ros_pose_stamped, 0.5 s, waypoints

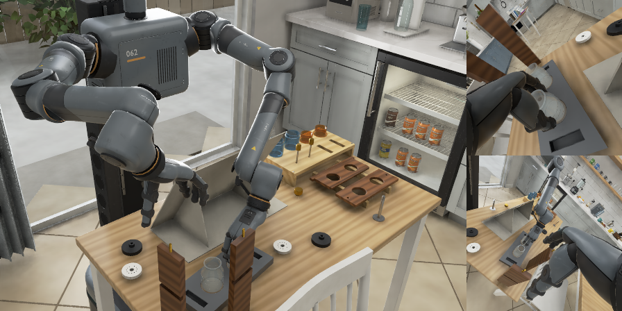R 637 -297 383, 0 0 -100, -14 99 0, 96, tips 17 -11 122, 29 105 124, 6 105 125, -18 105 121. L 566 -36 66, 0 0 -100, -25 97 0, 49, tips 17 -13 124, 27 -79 125, 6 -78 124, -14 -42 57. Base. Camera 1259 -703 937, -64 58 -51, 66 75 3
right_pose: {position: {x: 0.6372, y: -0.2969, z: 0.3834}, orientation: {x: 0.068, y: -0.998, z: 0.000, w: 0.000}}
right_gripper: {position: 0.0960}
right_thumb: {thumb_x: 0.0170, thumb_y: -0.0114, thumb_z: 0.1224}
right_index: {index_x: 0.0289, index_y: 0.1047, index_z: 0.1239}
right_middle: {middle_x: 0.0056, middle_y: 0.1053, middle_z: 0.1245}
right_ring: {ring_x: -0.0178, ring_y: 0.1049, ring_z: 0.1211}
left_pose: {position: {x: 0.5657, y: -0.0360, z: 0.0658}, orientation: {x: -0.124, y: 0.992, z: 0.001, w: 0.002}}
left_gripper: {position: 0.0494}
left_thumb: {thumb_x: 0.0166, thumb_y: -0.0128, thumb_z: 0.1237}
left_index: {index_x: 0.0265, index_y: -0.0795, index_z: 0.1247}
left_middle: {middle_x: 0.0056, middle_y: -0.0779, middle_z: 0.1241}
left_ring: {ring_x: -0.0135, ring_y: -0.0424, ring_z: 0.0570}
base: {forward: 0.0000, left: 0.0000, turn_left: 0.000}

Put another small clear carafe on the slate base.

right_pose: {position: {x: 0.6379, y: -0.2967, z: 0.3833}, orientation: {x: 0.068, y: -0.998, z: 0.000, w: 0.001}}
right_gripper: {position: 0.0559}
right_thumb: {thumb_x: 0.0171, thumb_y: 0.0113, thumb_z: 0.1237}
right_index: {index_x: 0.0268, index_y: 0.0818, index_z: 0.1247}
right_middle: {middle_x: 0.0056, middle_y: 0.0820, middle_z: 0.1245}
right_ring: {ring_x: -0.0157, ring_y: 0.0820, ring_z: 0.1211}
left_pose: {position: {x: 0.5658, y: -0.0358, z: 0.0640}, orientation: {x: -0.124, y: 0.992, z: 0.000, w: 0.002}}
left_gripper: {position: 0.0580}
left_thumb: {thumb_x: 0.0165, thumb_y: -0.0075, thumb_z: 0.1237}
left_index: {index_x: 0.0267, index_y: -0.0849, index_z: 0.1248}
left_middle: {middle_x: 0.0056, middle_y: -0.0841, middle_z: 0.1243}
left_ring: {ring_x: -0.0133, ring_y: -0.0416, ring_z: 0.0575}
